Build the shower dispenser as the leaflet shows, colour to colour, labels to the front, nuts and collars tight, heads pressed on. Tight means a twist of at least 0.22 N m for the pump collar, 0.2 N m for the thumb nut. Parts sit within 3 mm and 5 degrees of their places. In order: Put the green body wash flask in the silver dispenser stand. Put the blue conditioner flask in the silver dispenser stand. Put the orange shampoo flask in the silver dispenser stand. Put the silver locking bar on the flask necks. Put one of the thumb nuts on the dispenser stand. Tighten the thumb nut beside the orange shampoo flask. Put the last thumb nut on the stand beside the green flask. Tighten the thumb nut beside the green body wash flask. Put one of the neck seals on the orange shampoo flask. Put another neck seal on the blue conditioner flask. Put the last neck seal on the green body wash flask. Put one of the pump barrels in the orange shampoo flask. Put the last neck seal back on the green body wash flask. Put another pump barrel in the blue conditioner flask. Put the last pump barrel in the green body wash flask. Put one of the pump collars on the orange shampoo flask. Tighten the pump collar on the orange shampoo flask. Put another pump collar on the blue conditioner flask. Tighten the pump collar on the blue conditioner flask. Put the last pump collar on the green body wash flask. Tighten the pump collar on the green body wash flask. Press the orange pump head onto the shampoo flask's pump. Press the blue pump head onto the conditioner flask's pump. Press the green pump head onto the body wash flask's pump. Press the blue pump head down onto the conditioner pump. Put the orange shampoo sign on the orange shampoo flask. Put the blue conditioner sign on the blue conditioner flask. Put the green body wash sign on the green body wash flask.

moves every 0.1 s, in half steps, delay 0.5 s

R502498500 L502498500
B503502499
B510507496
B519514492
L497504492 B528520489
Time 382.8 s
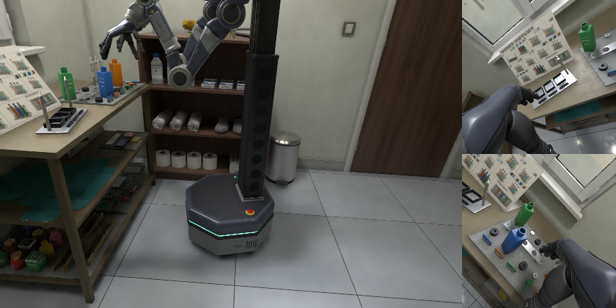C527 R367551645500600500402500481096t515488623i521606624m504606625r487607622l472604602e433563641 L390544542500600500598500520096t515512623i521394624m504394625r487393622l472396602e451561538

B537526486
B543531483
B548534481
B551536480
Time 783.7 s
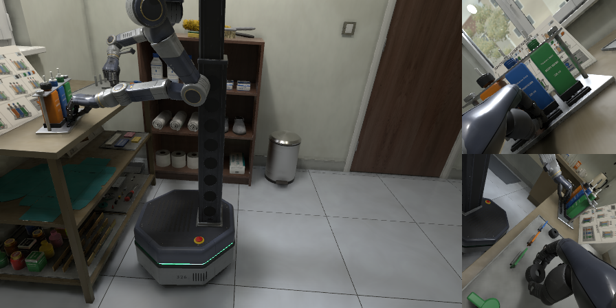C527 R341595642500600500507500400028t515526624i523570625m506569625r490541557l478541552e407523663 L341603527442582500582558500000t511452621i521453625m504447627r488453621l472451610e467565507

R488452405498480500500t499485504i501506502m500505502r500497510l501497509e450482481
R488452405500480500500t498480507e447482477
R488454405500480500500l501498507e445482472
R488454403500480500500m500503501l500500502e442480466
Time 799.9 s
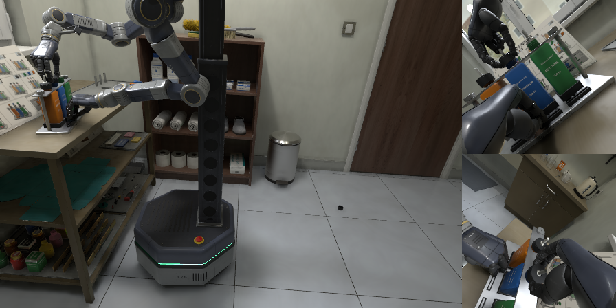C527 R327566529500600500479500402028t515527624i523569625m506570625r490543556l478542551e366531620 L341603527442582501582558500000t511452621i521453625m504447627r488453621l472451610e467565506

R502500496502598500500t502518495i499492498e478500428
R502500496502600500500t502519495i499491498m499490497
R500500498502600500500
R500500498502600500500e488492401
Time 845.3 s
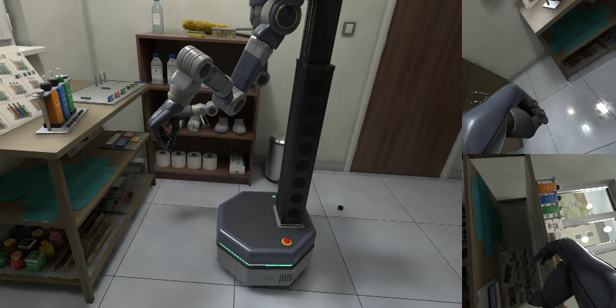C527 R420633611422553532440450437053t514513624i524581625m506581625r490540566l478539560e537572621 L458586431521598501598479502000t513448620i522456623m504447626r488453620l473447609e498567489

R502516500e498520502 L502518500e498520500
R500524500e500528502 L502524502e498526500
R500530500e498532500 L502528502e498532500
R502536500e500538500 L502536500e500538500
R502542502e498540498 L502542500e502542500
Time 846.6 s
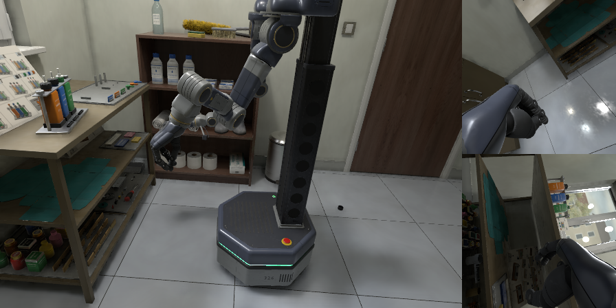C527 R420650612422553533440450437053t514513624i524581625m506581625r490540566l478539560e536589621 L458603431521598501598479502000t513448620i522456623m504447626r488453620l473447609e499584489

R502536502e500540500 L502536500e498540500
R502538500e498540500 L502540502e500540500
R500538500e498540500 L502538500e500540500
R500538500e498540500 L502538500e500540498
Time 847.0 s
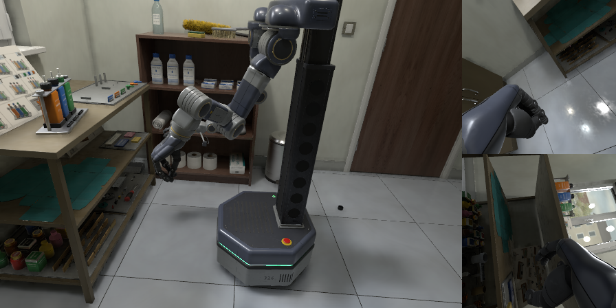C527 R420659611422553532440450437053t514513624i524581625m506581625r490540566l478539560e536598621 L458613431521598501598479502000t513448620i522456623m504447626r488453620l473447609e499593489

R502536500e500540500 L500536500e498540500
R502540500e498540500 L502540502e500540500
R502540500e498540500 L502540502e500540500
R502538500e500540500 L502538500e498540500
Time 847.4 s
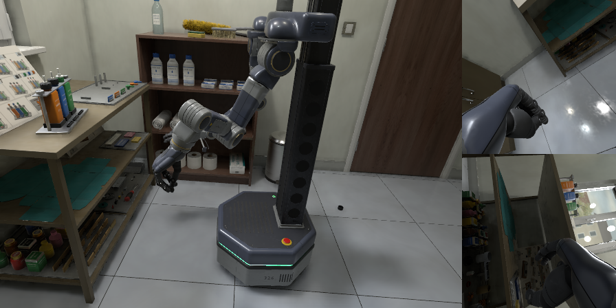C527 R420668612422553532440450437053t514513624i524581625m506581625r490540566l478539560e536607621 L458621431521598501598479502000t513448620i522456623m504447626r488453620l473447609e499602489

R500536500e500540500 L500536500e498540498
R500540500e498542498 L500540500e500540500
R502540500e500540500 L502540500e500540500
R502540500e498540500 L502540500e500540500
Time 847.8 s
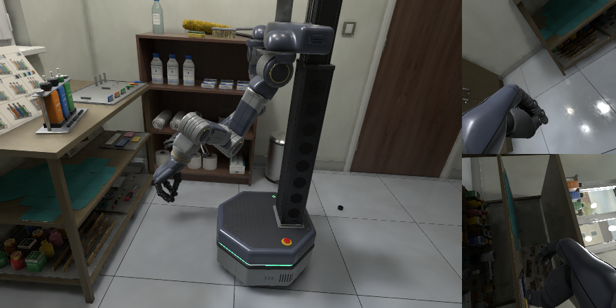C527 R420677611422553532440450437053t514513624i524581625m506581625r490540566l478539560e536616622 L458630431521598501598479502000t513448620i522456623m504447626r488453620l473447609e499611489

R500538502e500540500 L502538500e500540500
R502538500e500540500 L502540500e500540500
R502536500e500540500 L502536500e498540500
R500536500e500540500 L500536502e498540500
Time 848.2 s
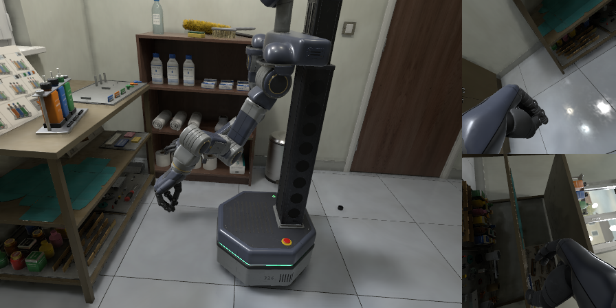C527 R420686611422553533440450437053t514513624i524581625m506581625r490540566l478539560e536625621 L458639431521598501598479502000t513448620i522456623m504447626r488453620l473447609e499620489

R500540500e498542500 L500540500e500540500
R502540500e498540500 L502540500e500540500
R502540500e498540500 L502540500e500540500
R502538500e500540500 L502538500e500540500
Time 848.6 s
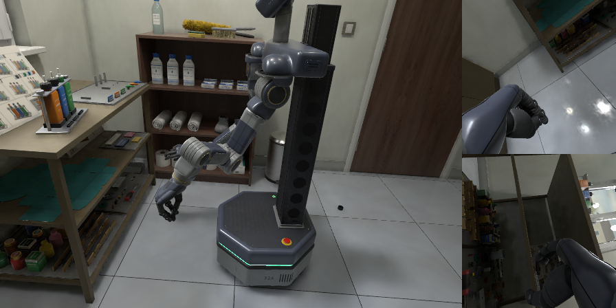C527 R420695611422553532440450437053t514513624i524581625m506581625r490540566l478539560e536634621 L458648431521598501598479502000t513448620i522456623m504447626r488453620l473447609e499629489

R502540500e500540500 L500540502e500540500
R500538500e500540500 L500538500e500540500
R500538500e498540500 L502540500e500540500
R500536500e500540500 L502536500e498540500
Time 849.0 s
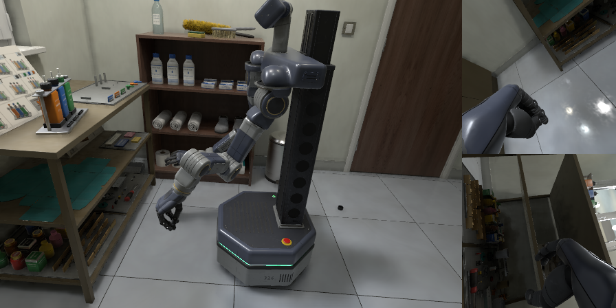C527 R420704611422553532440450437053t514513624i524581625m506581625r490540566l478539560e536642622 L458657431521598501598479502000t513448620i522456623m504447626r488453620l473447609e499638489

R502532502e504540502 L500532502e496538498
R502526500e508536503 L500524500e494534497
R500518500e504526502 L502518500e496524498
R500510500e500514500 L502510500e498512500
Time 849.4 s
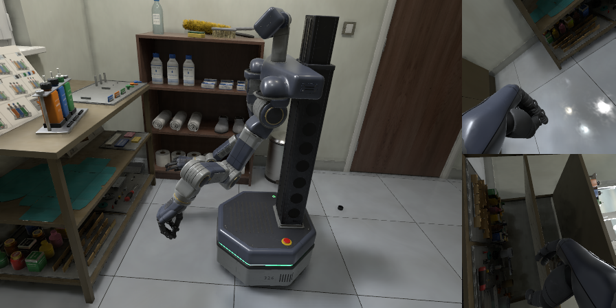C527 R420712611422553533440450437053t514513624i524581625m506581625r490540566l478539560e536651622 L458666431521598501598479502000t513448620i522456623m504447626r488453620l473447609e499646489

Re500504500
hold
hold
L500502500
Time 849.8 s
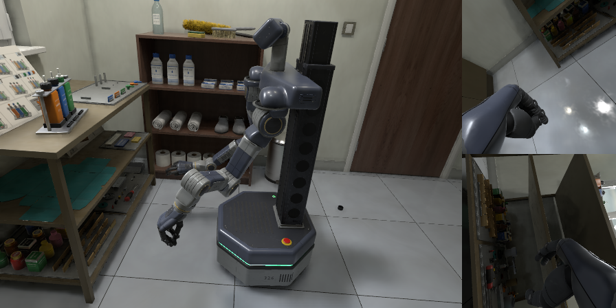C527 R420719611422553532440450437053t514513624i524581625m506581625r490540566l478539560e537659622 L458673431521598501598479502000t513448620i522456623m504447626r488453620l473447609e498654489

R502506500 L500506500
R502516500e498516500 L502516500e500516500
R500526500e500530500 L502526500e500530500
R500534500e500538500 L500536500e500538500
R500542500e496540498 L500542500e502540502
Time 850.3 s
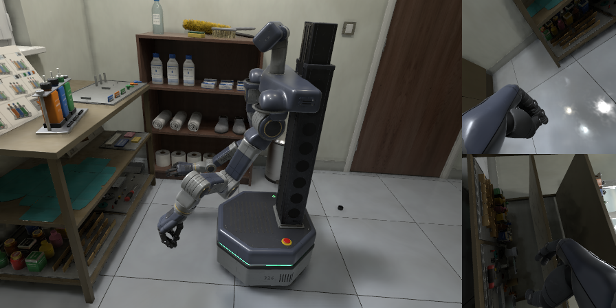C527 R420720612422553533440450437053t514513624i524581625m506581625r490540566l478539560e537660622 L458673431521598501598479502000t513448620i522456623m504447626r488453620l473447609e498654489

R502550500e494542497 L502550500e504544504
R502548500e494542497 L502548500e504544502
R500542500e498540500 L500542502e502542500
R500538500e500540500 L500538502e500540500
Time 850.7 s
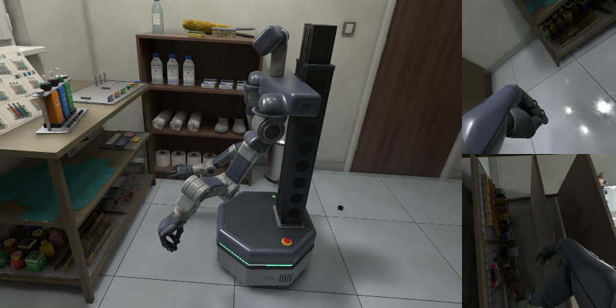C527 R420726612422553533440450437053t514513624i524581625m506581625r490540566l478539560e537665622 L458679431521598501598479502000t513448620i522456623m504447626r488453620l473447609e498660489

R500538500e500540500 L502538500e500540500
R502538500e500540500 L502538500e498540500
R502538500e500540500 L500540500e500540500
R500538500e500540500 L500538500e500540500
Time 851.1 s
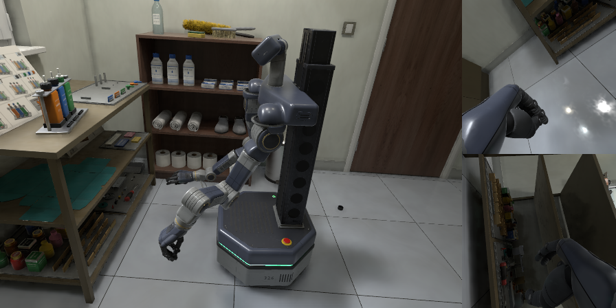C527 R420736612422553533440450437053t514513624i524581625m506581625r490540566l478539560e536674621 L458690431521598501598479502000t513448620i522456623m504447626r488453620l473447609e499669489

R500540500e498540500 L502538500e500540500
R500540500e498540500 L502540500e500540500
R500536500e500540500 L500538500e500540500
R500536500e500540500 L500538500e500540500
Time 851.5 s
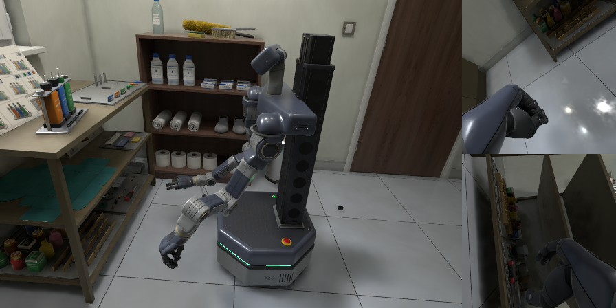C527 R420745612422553533440450437053t514513624i524581625m506581625r490540566l478539560e536683621 L458699431521598501598479502000t513448620i522456623m504447626r488453620l473447609e499678489

R502538500e500540500 L500538500e498540500
R502540500e500540500 L502540500e500540500
R500540500e498540500 L502540502e500540500
R500540500e498540500 L502540500e500540500
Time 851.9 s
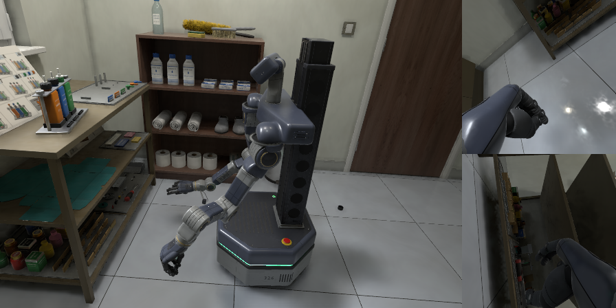C527 R420754611422553533440450437053t514513624i524581625m506581625r490540566l478539560e536692621 L458707431521598501598479502000t513448620i522456623m504447626r488453620l473447609e499687489

R500538500e500540500 L500536500e500540500
R500536500e502540500 L500534500e498540498
R500530500e506540501 L500530500e496538498
R502522500e506534503 L500522500e494530499
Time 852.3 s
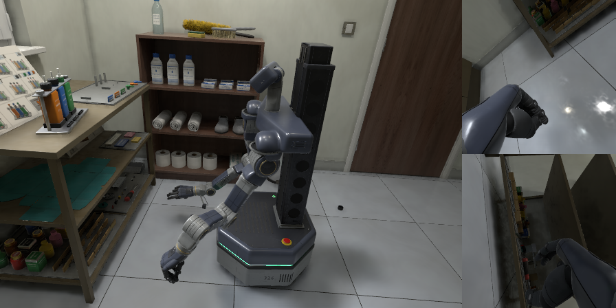C527 R420762611422553533440450437053t514513624i524581625m506581625r490540566l478539560e536699622 L458715431521598501598479502000t513448620i522456623m504447626r488453620l473447609e499694489

R500510502e504518502 L500512500e496516500
hold
hold
hold
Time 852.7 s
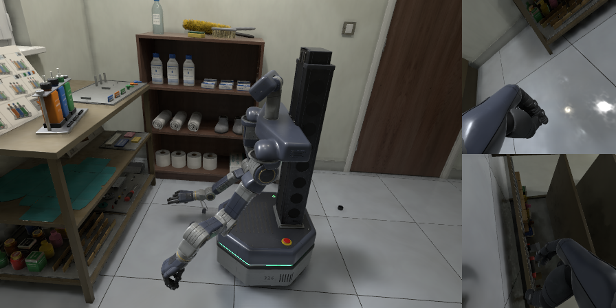C527 R420771611422553532440450437053t514513624i524581625m506581625r490540566l478539560e536710622 L458724431521598501598479502000t513448620i522456623m504447626r488453620l473447609e498705489

hold
hold
R499500488500492500500 L506496497498492502500
R495500474500484500500 L511492493497482506500
R492500467500478500500 L513490491495474509500
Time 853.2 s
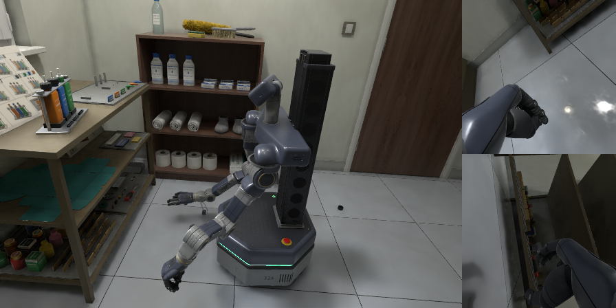C527 R420772612422553533440450437053t514513624i524581625m506581625r490540566l478539560e537712622 L458726431521598501598479502000t513448620i522456623m504447626r488453620l473447609e498707489

R494500462500474500500 L515492490495470509500
R496500460500472500500 L515490488493470509500
R496500458500472500500 L515488488491470509500
R498498458498472500500 L517488488491468509500
R502498460498474500500 L519488486493468509500
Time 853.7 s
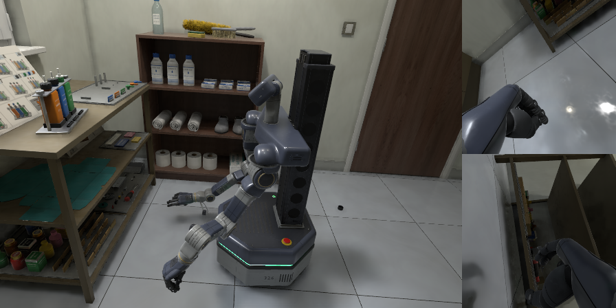C527 R419773608419553526445450433053t514513624i524581625m506581625r490540566l478539560e533711626 L459725430518598501598482511000t513448620i522456623m504447626r488453620l473447609e500708491

R504498461500474502500 L521488486491468507500
R504500465500476502500 L521486486490468505500
R503498472500482500500 L520484484490470505500
R504498477500486500500 L522486482490470505500
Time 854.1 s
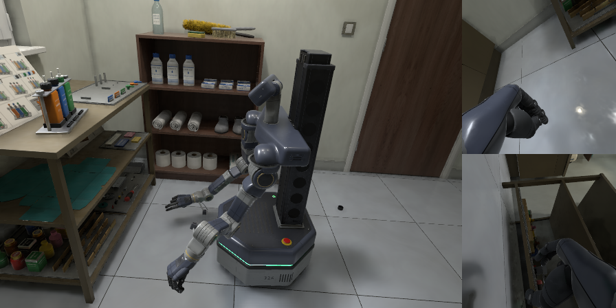C527 R418773598416553509461450423053t514513624i524581625m506581625r490540566l478539560e525707632 L462723428511599498593490535000t513448620i522456623m504447626r488453620l473447609e506710494

R503498486500492500500 L524486483488468505500
L524484483488468505500
L526482481488468503500
L524482479488468501500
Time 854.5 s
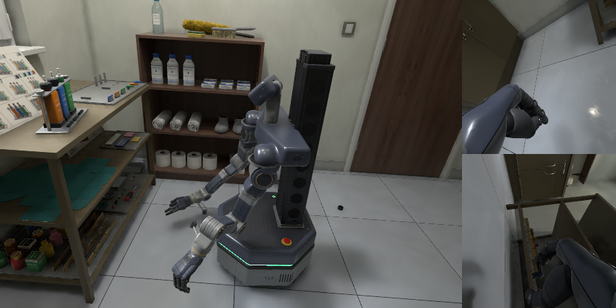C527 R418773590415553494474450417053t514513624i524581625m506581625r490540566l478539560e520705634 L466720425507600494584497555000t513448620i522456623m504447626r488453620l473447609e510712496

L522484482490468501500e501500510
L522484482490468501500e497498510
L524484481488468501500e495498507
L524482479488468499500e492498505
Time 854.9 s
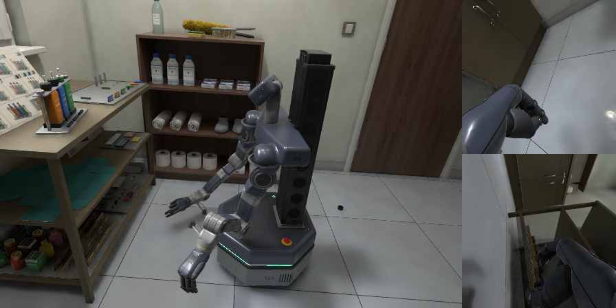C527 R419773587416553489480450416053t514513624i524581625m506581625r490540566l478539560e517704635 L471716420505599487566506575000t513448620i522456623m504447626r488453620l473447609e516714498

L524482479488468499500e488496503
L524484481488466499500
L522486482490466497500
L520484482490468497500
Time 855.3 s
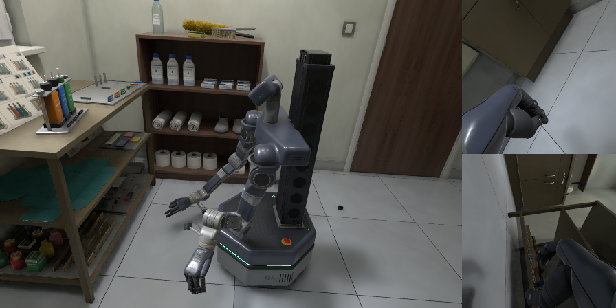C527 R419773587416553489480450416053t514513624i524581625m506581625r490540566l478539560e517704635 L477713415508598480545514588000t513448620i522456623m504447626r488453620l473447609e516714500

L522484482489468495500
L520484482489466495500
L518486482489466495500
L518486482489466495500
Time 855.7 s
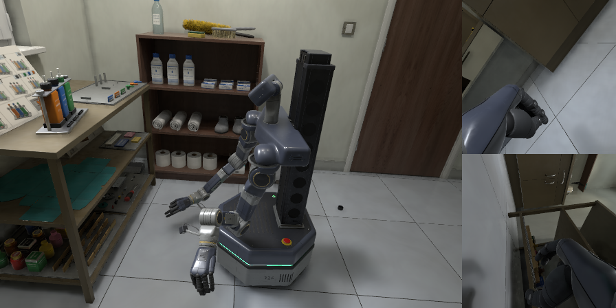C527 R419773587416553489480450416053t514513624i524581625m506581625r490540566l478539560e517704635 L482709411515596474522522595000t513448620i522456623m504447626r488453620l473447609e512712501

L516488484489468493500
L514488484491468493500
L512490485491466493500
L511492487491466493500
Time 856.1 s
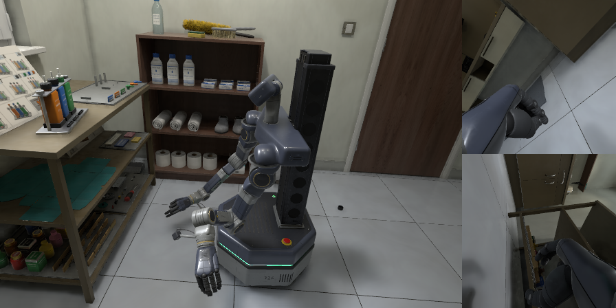C527 R419773587416553489480450416053t514513624i524581625m506581625r490540566l478539560e517704635 L487705407524593472498529596000t513448620i522456623m504447626r488453620l473447609e506710501

L509494489491466493500
L509494489493466491500
L507494489493466491500
L507494491493466491500
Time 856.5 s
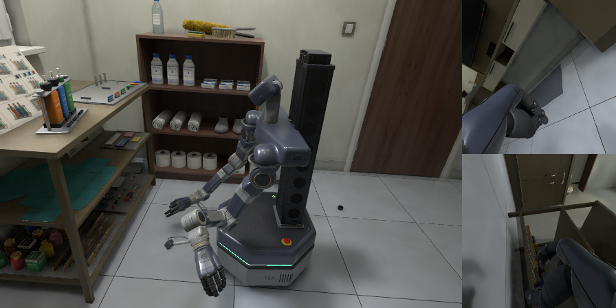C527 R419773587416553489480450416053t514513624i524581625m506581625r490540566l478539560e517704635 L491702403536589473476537590000t513448620i522456623m504447626r488453620l473447609e498706499

L507494493495470492500
L505496493497474492500
L502498496498484496500
hold
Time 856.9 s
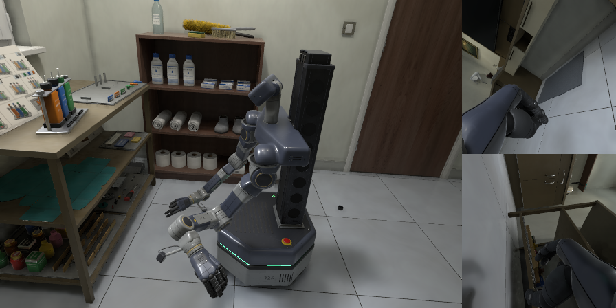C527 R419773587416553489480450416053t514513624i524581625m506581625r490540566l478539560e517704635 L493701401548585479456544578000t513448620i522456623m504447626r488453620l473447609e490702494

L502498500500500500500
hold
hold
hold
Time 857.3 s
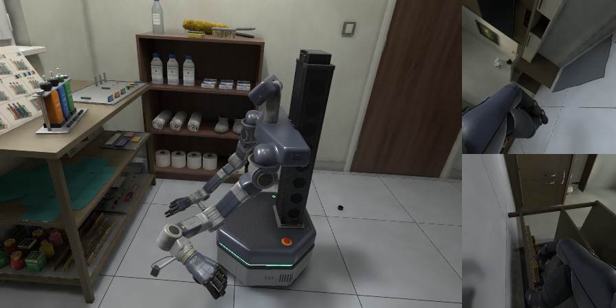C527 R419773587416553489480450416053t514513624i524581625m506581625r490540566l478539560e517704635 L494700399557581487443550566000t513448620i522456623m504447626r488453620l473447609e485698489

hold
R498500502
hold
R500498500
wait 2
L519490504502494500500
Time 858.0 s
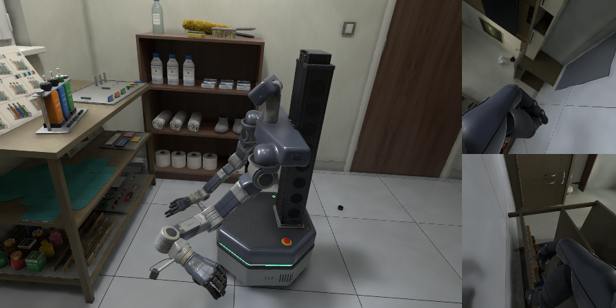C527 R419773587416553489480450416053t514513624i524581625m506581625r490540566l478539560e517704635 L494700399557581487443550565000t513448620i522456623m504447626r488453620l473447609e485698489

L541480506502488500500e494496499
L561470508504484500500
L574462512506480499500
L586456515504478500500
L592454514504478502500
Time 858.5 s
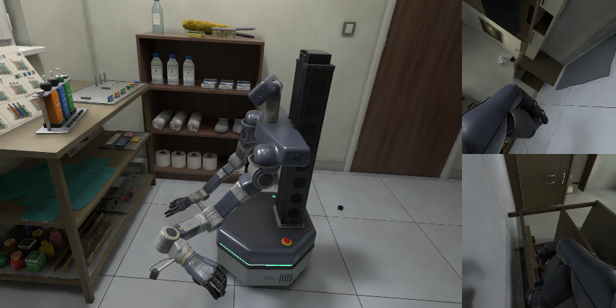C527 R418773587416553489480450416053t514513624i524581625m506581625r490540566l478539560e517704635 L495699400557581488443550565000t513448620i522456623m504447626r488453620l473447609e485698488

L596450514506478499500
L598450514506478499500e488482465
L598452514504478500500e490478459
L598452516504478500500e493476450
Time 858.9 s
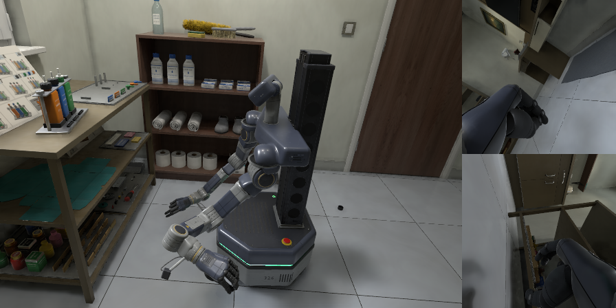C527 R418773587416553489480450416053t514513624i524581625m506581625r490540566l478539560e517704635 L509692402558581498434548558000t513448620i522456623m504447626r488453620l473447609e484697486

L598450516506478501500e494472442
L600448514506478501500e497466434
L600448514504478500500e503464429
L598452514504478500500e510462425
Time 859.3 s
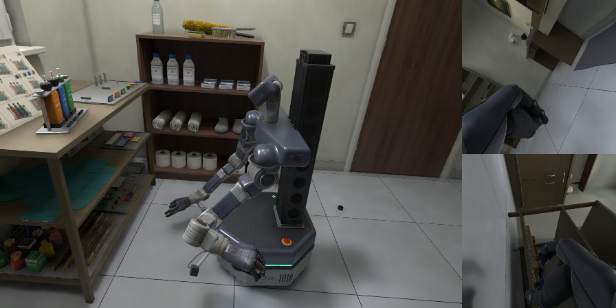C527 R418773587416553489480450416053t514513624i524581625m506581625r490540566l478539560e517704635 L530682406557582511425545548000t513448620i522456623m504447626r488453620l473447609e482693478

L598452514504478502500e518458420
L600450514504478502500e526452419
L598450514504480502500e536450420
L594452514504480502500e544452423
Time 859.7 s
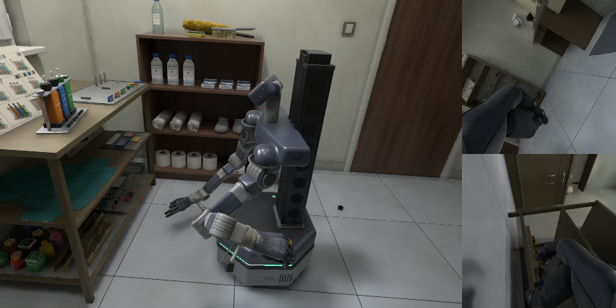C527 R418773587416553489480450416053t514513624i524581625m506581625r490540566l478539560e517704635 L552671409552582524417543536000t513448620i522456623m504447626r488453620l473447609e481685463

L586460513504478502500e549456430
L572466511504478502500e548460443
L553476506504484500500e542470459
L537482506502488500500
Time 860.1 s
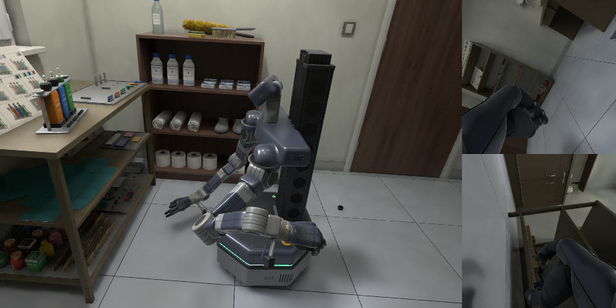C527 R418772587416553489480450416053t514513624i524581625m506581625r490540566l478539560e517704635 L573660413546581536411540523000t513448620i522456623m504447626r488453620l473447609e487674444

L521492504
L506498501500498500500
hold
hold
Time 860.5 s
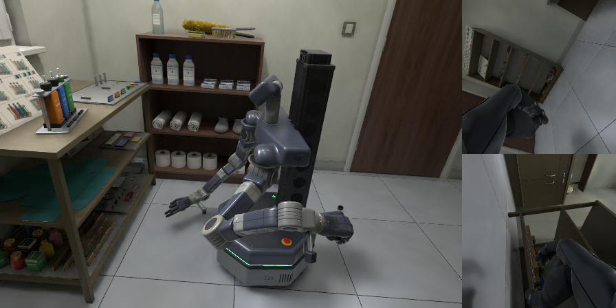C527 R418773587416553489480450416053t514513624i524581625m506581625r490540566l478539560e517704635 L590651416538581545408538510000t514448620i522456623m504447626r488453620l473447609e497665431

hold
R498498500498502500500
R492496503496508498500
R484492504489514495500e504502496 L502498502
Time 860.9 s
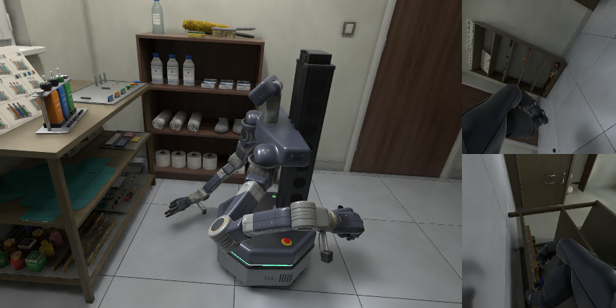C527 R418773587416553489480450416053t514513624i524581625m506581625r490540566l478539560e517704635 L594650416536580548408538506000t514448620i522456623m504447626r488453620l473447609e500664429

R479486506483522492500e507506493
R475482509479530488500e515510486
R471482513472536485500e520514480
R472482517466540481500e522516476
R475484515459542476500e525518471
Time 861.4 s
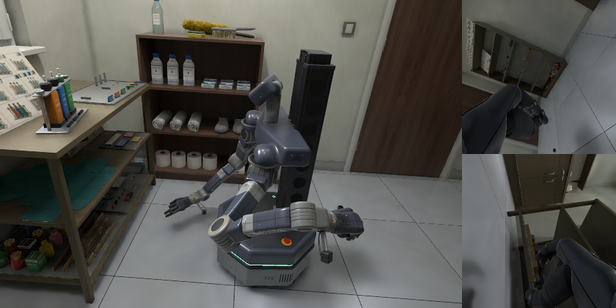C527 R417772587416554491475448418053t514513624i524581625m506581625r490540566l478539560e517705634 L594650416536580548408538506000t514448620i522456623m504447626r488453620l473447609e500664430

R479486512455542473500e525518467
R485494508458534466500e521516468
R492500499464522464500e513512472
R498498484468508465500e506510477
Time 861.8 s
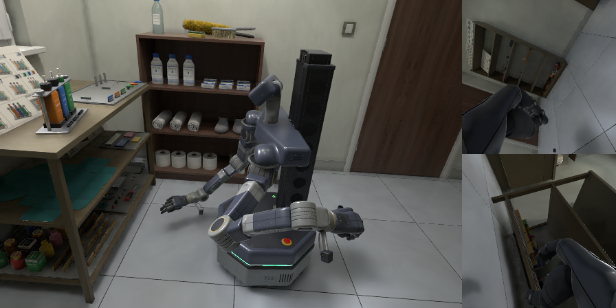C527 R411769590421561500452438438053t514513624i524581625m506581625r490540566l478539560e521708630 L594650416536580547408538506000t514448620i522456623m504447626r488453620l473447609e500664429

R505488467468498467500e506510477
R510470457465490470500e507508475
R514450446459482478500e507508475
R518426440457476488500e508508477
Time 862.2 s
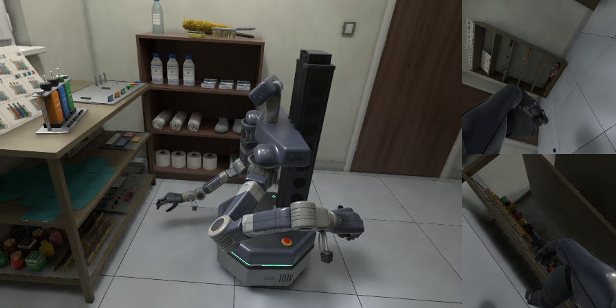C527 R408768592438578498424439475053t514513624i524581625m506581625r490540566l478539560e525711624 L594650416536580548408538506000t514448620i522456623m504447626r488453620l473447609e500664430

R520406440455470497500e508508477
R525386447454466507500e508506477
R531372454456466519500e508506477
R537364468459466526500e508506479
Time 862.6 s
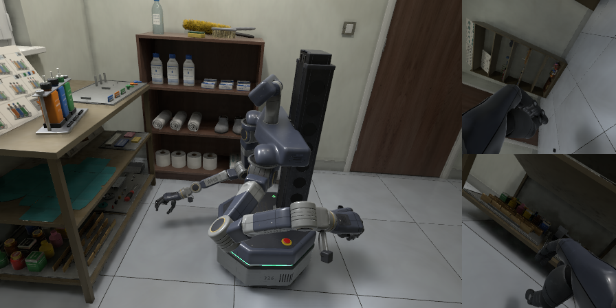C527 R410764583459587474412455486053t514513624i524581625m506581625r490540566l478539560e526713619 L594650416536580548408538506000t514448620i522456623m504447626r488453620l473447609e500664430

R542364481461468532500e506504479
R548368495466470538500e504502481
R551378505470474541500
R552392513474480541500
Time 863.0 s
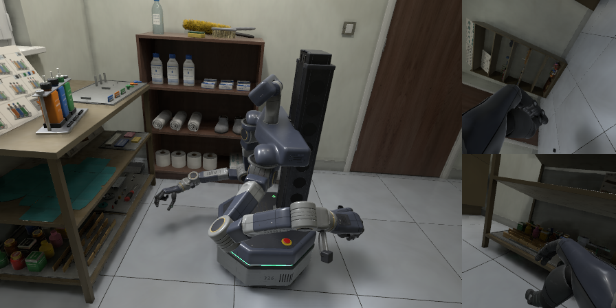C527 R415741570469572438416449482053t514513624i524581625m506581625r490540566l478539560e529714613 L594650416536580548408538506000t514448620i522456623m504447626r488453620l473447609e500664429

R550408517478484537500
R546426517481486532500
R540444516487490528500
R532460513490494521500
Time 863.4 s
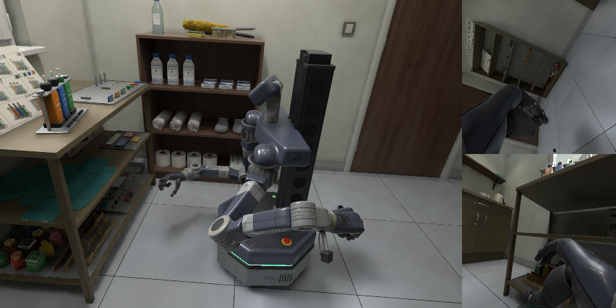C527 R425710566470545416438424482053t514513624i524581625m506581625r490540566l478539560e530715609 L594650416536580548408538506000t514448620i522456623m504447626r488453620l473447609e500664430

R519476508493496513500
R508490503
hold
hold
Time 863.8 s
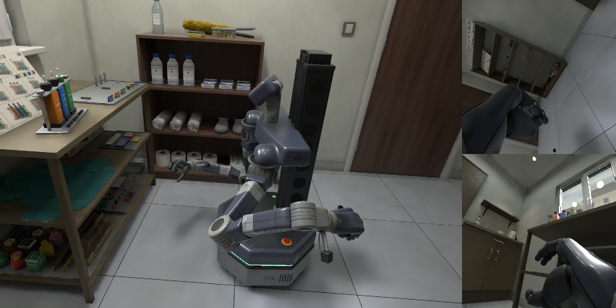C527 R435691569471523407463408489053t514513624i524581625m506581625r490540566l478539560e531716607 L594650416536580548408538506000t514448620i522456623m504447626r488453620l473447609e500664430

Lt505483490i497510495m501511494
Lt504490495i499499500m501507496r501501499
Lt501514505i501478506m500490501r502509490l501503498
Lt500541508i501453505m500467503r503514470l508515483
